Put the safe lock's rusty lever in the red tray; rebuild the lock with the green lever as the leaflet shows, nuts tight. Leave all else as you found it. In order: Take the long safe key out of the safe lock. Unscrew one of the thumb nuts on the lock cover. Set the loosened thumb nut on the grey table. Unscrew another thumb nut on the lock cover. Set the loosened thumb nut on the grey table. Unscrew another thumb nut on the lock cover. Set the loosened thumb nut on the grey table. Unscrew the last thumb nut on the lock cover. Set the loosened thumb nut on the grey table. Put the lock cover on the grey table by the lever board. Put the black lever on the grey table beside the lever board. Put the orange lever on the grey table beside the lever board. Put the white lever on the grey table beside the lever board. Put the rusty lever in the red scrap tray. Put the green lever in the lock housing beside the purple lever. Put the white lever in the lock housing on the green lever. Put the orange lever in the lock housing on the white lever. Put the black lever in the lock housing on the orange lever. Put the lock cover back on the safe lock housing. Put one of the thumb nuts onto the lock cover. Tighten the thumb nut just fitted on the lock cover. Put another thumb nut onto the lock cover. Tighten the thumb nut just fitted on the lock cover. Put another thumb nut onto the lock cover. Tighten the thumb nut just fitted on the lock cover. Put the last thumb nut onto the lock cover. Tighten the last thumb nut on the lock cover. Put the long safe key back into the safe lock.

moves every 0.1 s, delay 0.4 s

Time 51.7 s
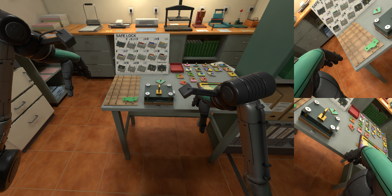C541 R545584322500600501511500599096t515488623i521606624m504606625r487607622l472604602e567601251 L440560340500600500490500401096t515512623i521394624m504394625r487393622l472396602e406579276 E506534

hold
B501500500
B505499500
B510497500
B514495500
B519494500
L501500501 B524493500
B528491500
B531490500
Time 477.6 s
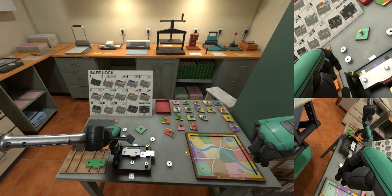C537 R573579289500600500400500508000t515559618i522544622m505540620r490542557l479542551e620574224 L469628330500600499497499400024t516480606i517426608m506456574r490460567l479461560e392554281 E506534

L503506500
L501508500
L500509500
L500509500
L500509499
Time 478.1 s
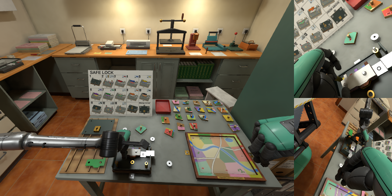C537 R573579289500600500400500508000t515559618i522544622m505540620r490542557l479542551e620574224 L477630328499600499497499400024t516480606i517426607m506456574r490460566l479461560e396557285 E506534

L500509499
L500507500
hold
L500501500
hold
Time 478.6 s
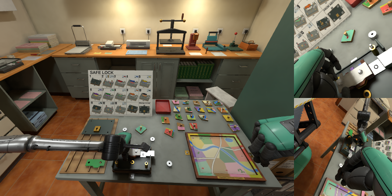C537 R573579289500600500400500508000t515559618i522544622m505540620r490542557l479542551e620574224 L477635328499600499497499400024t516480606i517426607m506456574r490460566l479461560e398559285 E506534

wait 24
L500501499
L500503499
L500504500
L500504500
hold
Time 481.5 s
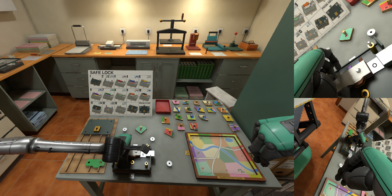C537 R573579289500600500400500508000t515559618i522544622m505540620r490542557l479542551e620574224 L477637328500600499497499400024t516480606i517426607m506456574r490460566l479461560e398560285 E506534

L500501500
hold
Lt500496500i500505500
hold
hold
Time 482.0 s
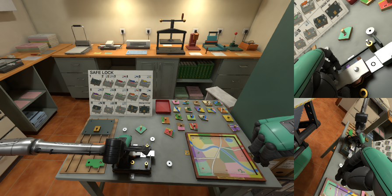C537 R573579289500600500400500508000t515559618i522544622m505540620r490542557l479542551e620574224 L477639328500600499497499400024t516480606i517426607m506456574r490460566l479461560e398561285 E506534

Lt501497500i501505500
hold
Lt501498500i501504500
Lt500497500i499499500
Lt500500499i500501499m500500499l500500499
Lt500498499i501504499m500500497r500500497l500500497
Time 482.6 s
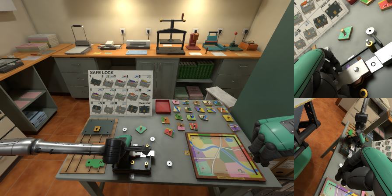C537 R573579289500600500400500508000t515559618i522544622m505540620r490542557l479542551e620574224 L477639328500600499497499400015t517475606i518434607m506456574r490460566l479461560e398561285 E506534

Ll501500497
Lt500497499m500500497r500500497
Li500505499m500500497r500500497l501499497
Lm500500497
Lm500500497r500500497l500500498
Li501505498m500500497r500499497l500500498
hold
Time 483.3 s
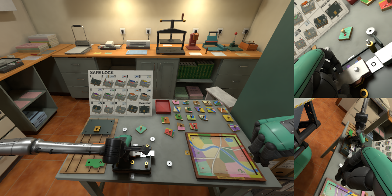C537 R573579289500600500400500508000t515559618i522544622m505540620r490542557l479542551e620574224 L477638328500600499497499400014t518474607i518434608m506456571r490460563l479461557e398561285 E506534

Lm500500497l500499498
hold
Lm500499498r500499499l500499499
L500500500
L500499500
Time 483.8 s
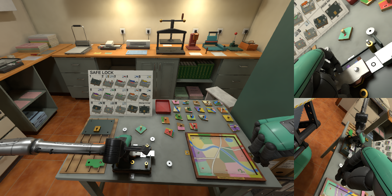C537 R573579289500600500400500508000t515559618i522544622m505540620r490542557l479542551e620574224 L477638328500600499497499400014t517474607i518434608m506456566r490459558l479460553e398561285 E506534

L500498500
L500497500
L500496500
L500496500
hold
hold
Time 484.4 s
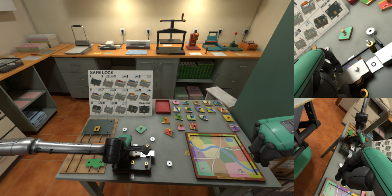C537 R573579289500600500400500508000t515559618i522544622m505540620r490542557l479542551e620574224 L477638328499600499497499400015t518474607i518434608m506455564r490458557l478459552e398560285 E506534

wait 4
L500501500
L500503500
L500504500
L500504500t499498499i500504499r500499500
Lt500499500i500501500r500499500
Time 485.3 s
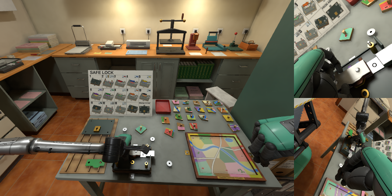C537 R573579289500600500400500508000t515559618i522544622m505540620r490542557l479542551e620574224 L477637328500600499497499400014t518474607i518434608m506455564r490458557l478459552e398560285 E506534

L500501500t500501500i500499500r500501500
L500501500500500500500t500502500r500501500
Lt500503500i500497500
Lt500503500i500497500
Lt500503500i500495500m500500502r500500501l500500501
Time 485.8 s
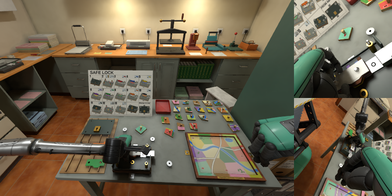C537 R573579289500600500400500508000t515559618i522544622m505540620r490542557l479542551e620574224 L477638328500600500497500400015t517474607i517434608m506455564r490458557l478459552e398561285 E506534

Li499497500m500501505r500501504
Lt499501500i499498500m500500506l501502505
Lm500500506
Lm500500505r500500502l500500503
Lr500500502l500500503
